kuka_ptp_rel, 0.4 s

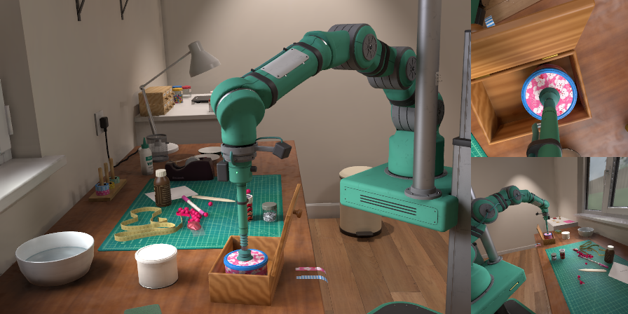R joints -94 48 12 48 -25 86 40, 7 714 70, 0 0 -100, -49 87 0, 40. Torso joints 455. Camera -751 1371 535, 74 -63 -25, -66 -75 -5

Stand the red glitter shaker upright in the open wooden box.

PTP_REL {A1 0.22, A2 -2.53, A3 -1.11, A4 0.68, A5 -0.96, A6 2.85, A7 -1.11}
